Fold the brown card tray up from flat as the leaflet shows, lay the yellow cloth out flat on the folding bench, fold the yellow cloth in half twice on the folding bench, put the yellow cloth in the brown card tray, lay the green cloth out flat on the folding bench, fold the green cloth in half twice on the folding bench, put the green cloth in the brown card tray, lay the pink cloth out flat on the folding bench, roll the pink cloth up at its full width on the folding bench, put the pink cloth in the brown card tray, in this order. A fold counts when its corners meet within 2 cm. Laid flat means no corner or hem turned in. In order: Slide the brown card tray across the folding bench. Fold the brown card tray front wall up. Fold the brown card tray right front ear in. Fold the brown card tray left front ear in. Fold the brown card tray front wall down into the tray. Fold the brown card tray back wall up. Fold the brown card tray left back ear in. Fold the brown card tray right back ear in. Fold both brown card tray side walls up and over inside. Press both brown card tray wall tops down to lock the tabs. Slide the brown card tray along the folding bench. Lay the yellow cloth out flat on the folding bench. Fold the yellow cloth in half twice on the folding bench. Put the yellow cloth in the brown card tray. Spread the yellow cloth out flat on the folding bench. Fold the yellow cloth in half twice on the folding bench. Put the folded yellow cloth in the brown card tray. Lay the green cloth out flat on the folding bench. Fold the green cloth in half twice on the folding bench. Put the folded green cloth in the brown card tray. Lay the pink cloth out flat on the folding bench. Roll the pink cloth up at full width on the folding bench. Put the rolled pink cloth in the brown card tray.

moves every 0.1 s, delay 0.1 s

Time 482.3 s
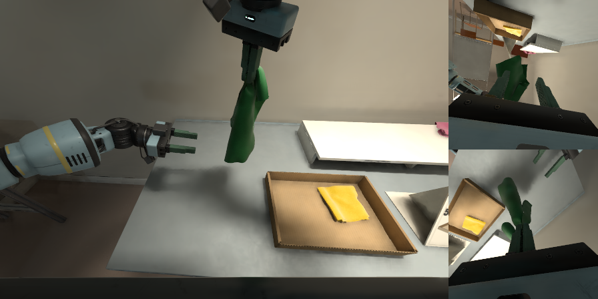C546 R513538340499598522418487556002e579500289 L478588342598521503497500600055e379559280 E500546

R500499499500484497500
R500498500500484496500e499500500
R500499500500484496500e498499500
R500499500499484496500e498500501
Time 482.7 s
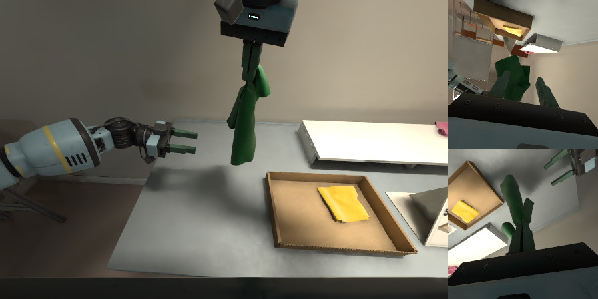C546 R513537340500598521406492534002e578501290 L478588342598521503497500600055e379559280 E500546

R500499500499486496500
R500499500500491498500
hold
hold
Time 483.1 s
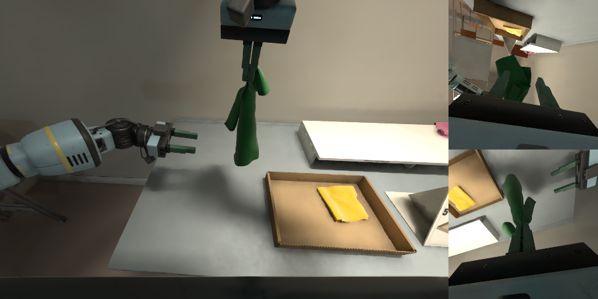C546 R513537340500598520401497517002e578502291 L478588343598521503497500600055e380559281 E500546

hold
hold
hold
hold
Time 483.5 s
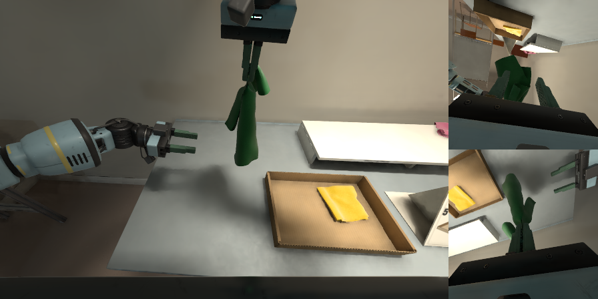C546 R513537340500598521402497517002e578502291 L478588343598521503497500600055e380559281 E500546

hold
hold
hold
hold
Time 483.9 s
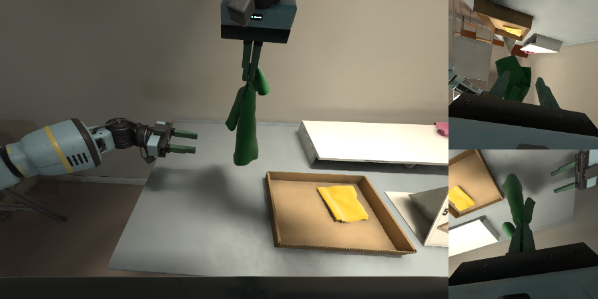C546 R513537340500598521402496517002e578502291 L478588343598521503497500600055e380559281 E500546

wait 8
L501499500
R500500500500498500500 L504493501500502500500
R500500500500496499500 L508487501500505500503
R500500501500495499500 L511485502500506500500
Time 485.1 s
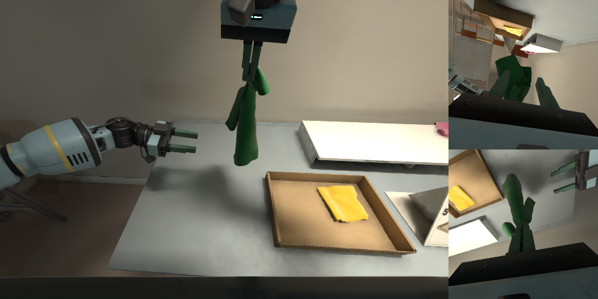C546 R513537340500598521401497516002e578502291 L479587343598521502498500600055e380558281 E500546

R500500501500495499500 L511486502500506500495
R500500500500495499500 L510486502500505500500
R500500500500495499500 L510486502500505500500
R500500500500495499500 L510487502500506500500
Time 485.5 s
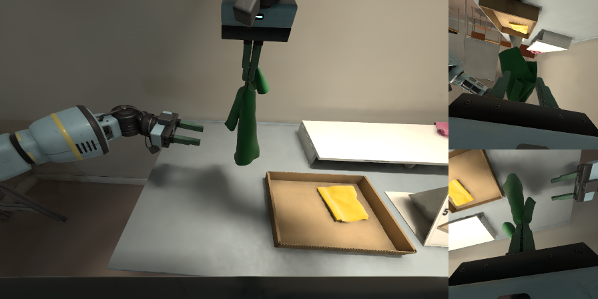C546 R513537340500598521400498508002e578502291 L484581344598521493507500600053e385556286 E500546

R500500500500495499500 L510487501500506500500
R500500500500496499500 L510487502500505500500
R500500500500496499500 L509485502500505500497
R500500500500495499500 L510485502500506500507
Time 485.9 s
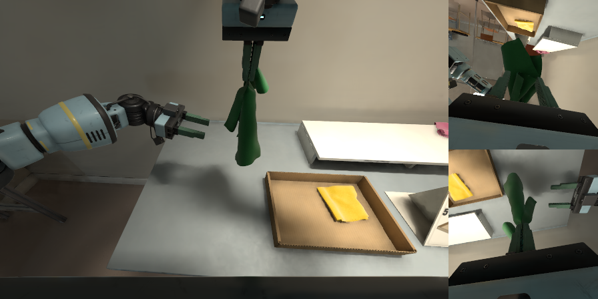C546 R513537340500598521400500501002e578503291 L488575344597521485516500599053e390553290 E500546

R500500500500495499500 L510487502500506500500
L506492502
L502497501
hold
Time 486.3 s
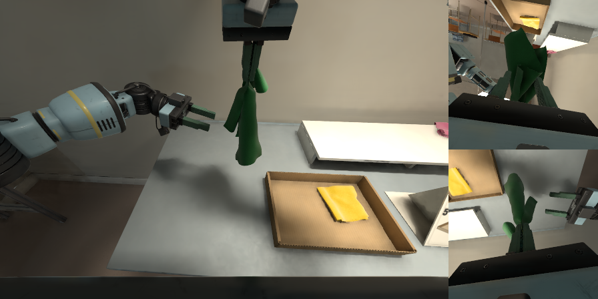C546 R513537340500598521400501495002e578503291 L492569345595521477523500597050e396551294 E500546

hold
hold
hold
hold
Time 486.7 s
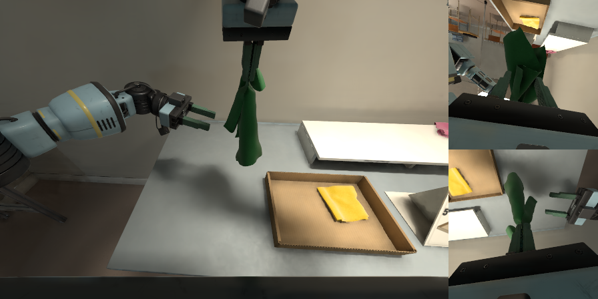C546 R513537340500598521400501495002e578503291 L492569345595521478523500597050e396551294 E500546

hold
L499500500
hold
hold
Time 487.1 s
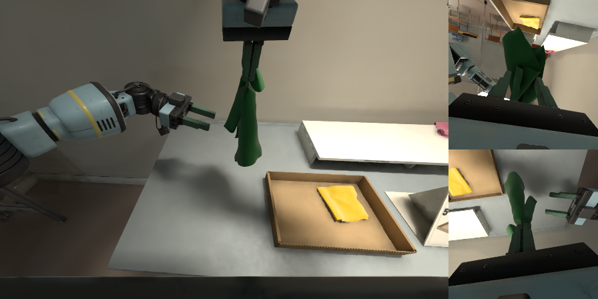C546 R513537340500598521400501495002e578503291 L492569345595521478523500597050e396551294 E500546

hold
hold
hold
hold
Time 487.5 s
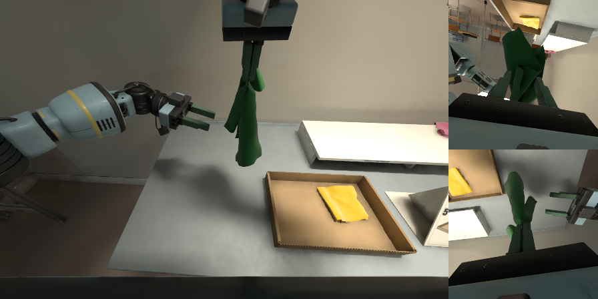C546 R513537340500598521400501495002e578503291 L491569345595521478523500597050e396551294 E500546

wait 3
L504500499500503500503
L508500497500506500495
L510500497500507500500
L509500497500507500490
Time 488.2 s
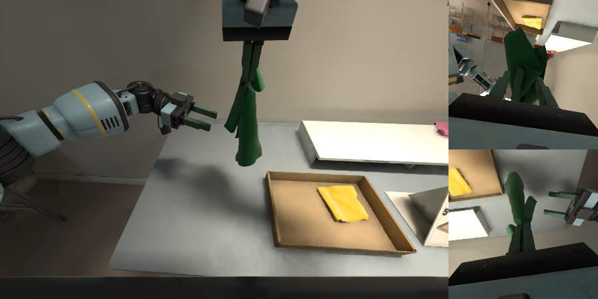C546 R513537340500598521400501495002e578503291 L493569345594521473527500596052e399551295 E500546

L509500497500507500500
L509500497500506500500
L509500497e509497505
L509501498500501500500
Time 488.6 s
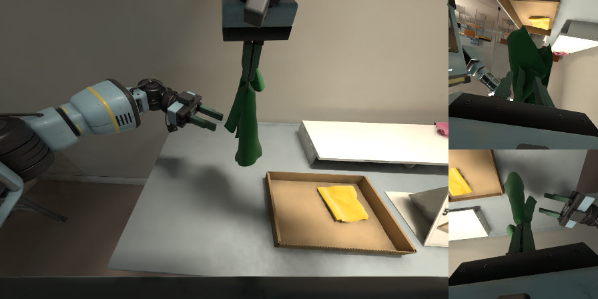C546 R513537340500598521400501495002e578503291 L497569343591521464537500593042e405552299 E500546

L508501497
L507501497500500500497
L508501497
L509501498
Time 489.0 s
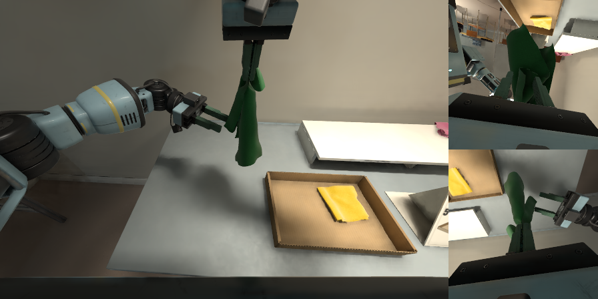C546 R513537340500598521400501495002e578503291 L501569342590521463538500592039e407551299 E500546

L508501498
L507501497
L505500498
L502500500500500500503
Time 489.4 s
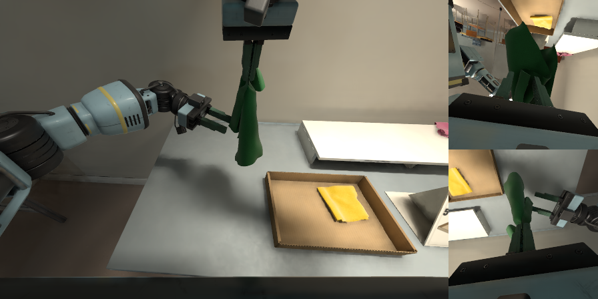C546 R513537340500598521400501495002e578503291 L504570341590521463538500592039e408551300 E500546

hold
L500500500500500500489
hold
hold
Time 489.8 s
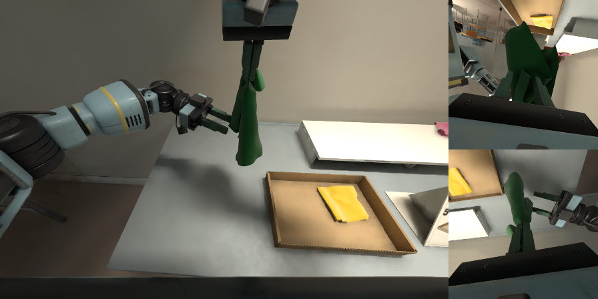C546 R513537340500598521400501495002e578503291 L505570341590521463538500592042e409551300 E500546

hold
L499500500500500500493
hold
L500500500
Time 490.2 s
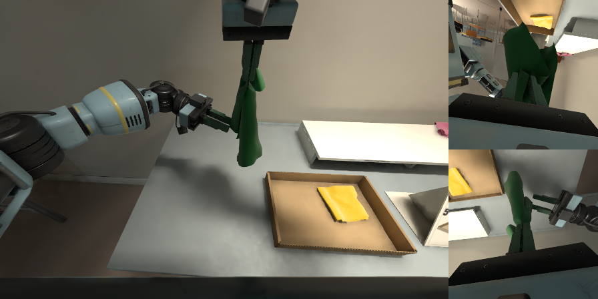C546 R513537340500598521400501495002e578503291 L505570341590521463538500592023e409551300 E500546

L501500500500500500492
hold
L500500500500500500494
hold
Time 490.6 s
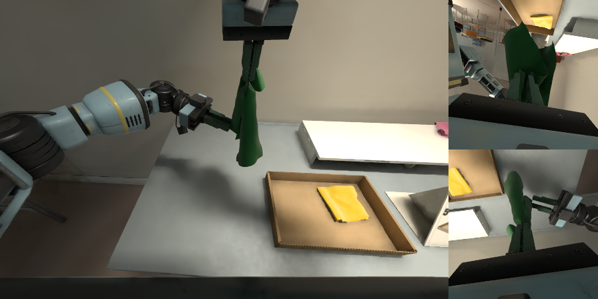C546 R513537340500598521400501495002e578503291 L505570341590521463538500592015e409551300 E500546

L500500500500500500492
L500500500
hold
hold
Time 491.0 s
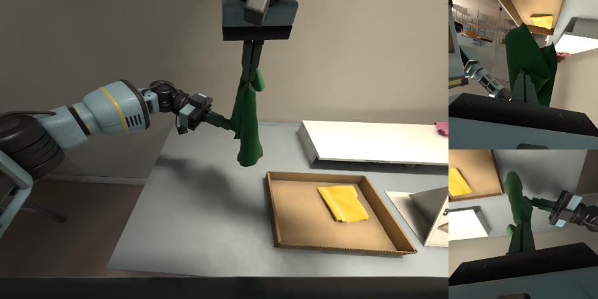C546 R513537340500598521400501495002e578503291 L505570341590521463538500592002e409551300 E500546

hold
hold
hold
hold
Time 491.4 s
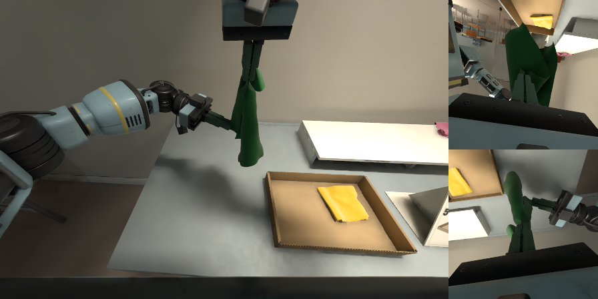C546 R513537340500598521400501495002e578503291 L505570341590521463538500592002e409551300 E500546

hold
hold
hold
hold
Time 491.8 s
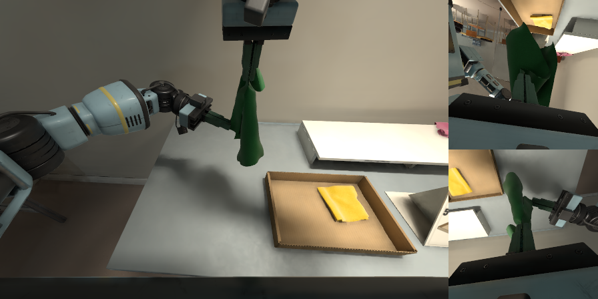C546 R513537340500598521400501495002e578503291 L505570341590521463538500592002e409551300 E500546

hold
hold
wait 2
L499500500500500500514
L498500500500500500522
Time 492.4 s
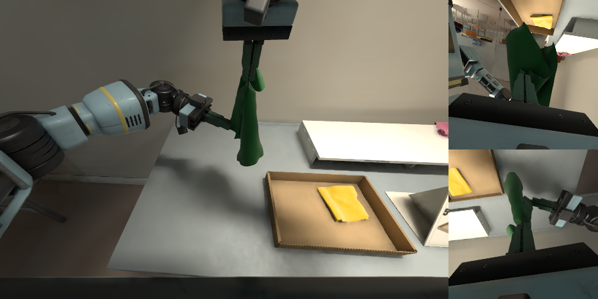C546 R513537340500598521400501495002e578503291 L505570341590521463538500592002e409551300 E500546

L497500500
R500500500500499500500 L497500500500500500519
R500500500500495499500 L497500500
R501500500500490498500e500498499 L497500500
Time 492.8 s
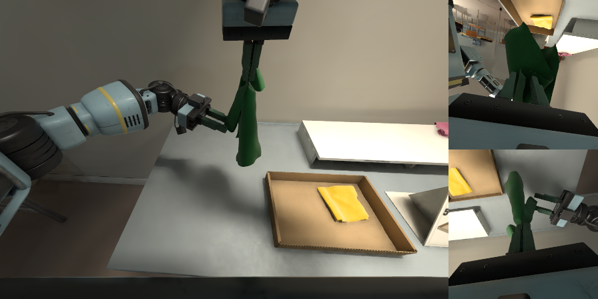C546 R513537340500598521400501495002e578503291 L504570341590521463538500593036e408551300 E500546

R500500500500488497500 L496499498
R500500499500488497500 L495498496
R500500499500489498500 L495499495
R500500500500489498500 L496500495
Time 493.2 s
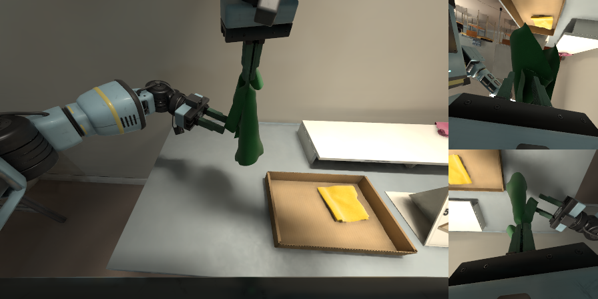C546 R513537340500598520402505478002e578503291 L502569340590521463538500593036e406551299 E500546

R500500500500488497500 L496500496
R500500500500489498500 L496500496
R500500500500494499500
R500500500
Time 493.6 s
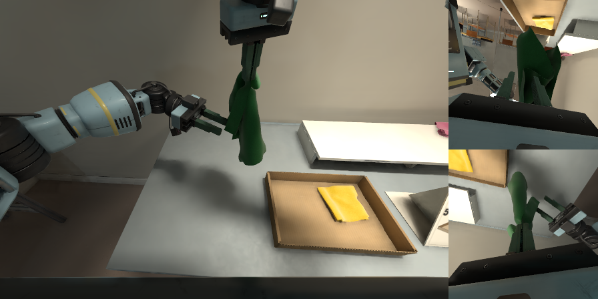C546 R513537340500598520408508462002e578504292 L500569338591521463538500593036e403551298 E500546

hold
hold
hold
hold
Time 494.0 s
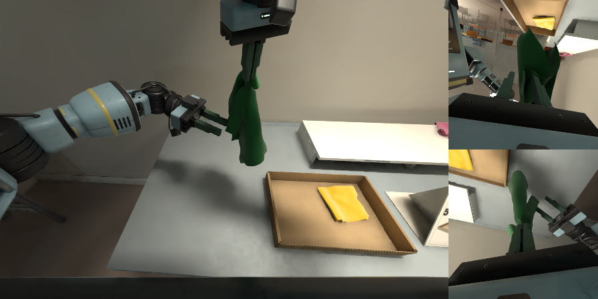C546 R513537340500598520408508461002e578504292 L500569338590521463538500593036e403551297 E500546

hold
hold
R500500500500499500500
hold
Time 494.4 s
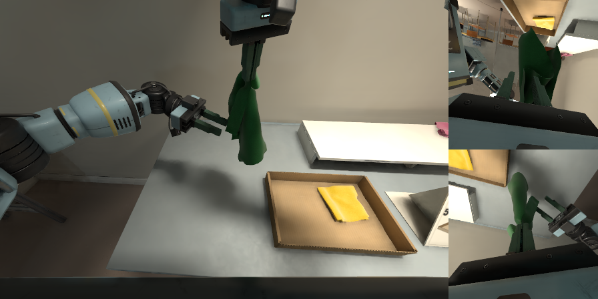C546 R513537340500598521408508461002e578504292 L500569338590521463538500593036e403551298 E500546

hold
hold
hold
hold
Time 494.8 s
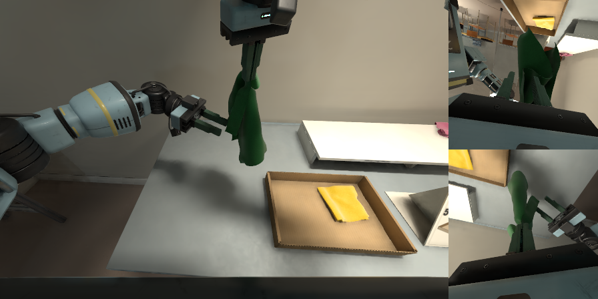C546 R513537340500598521409508460002e578504292 L500569338590521463538500593036e403551298 E500546

hold
hold
hold
hold
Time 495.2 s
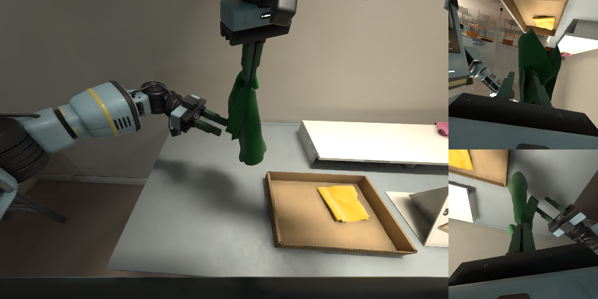C546 R513537340500598521409508460002e578504292 L500569338590521463538500593036e403551298 E500546

hold
L500500500500500500492
hold
hold
hold
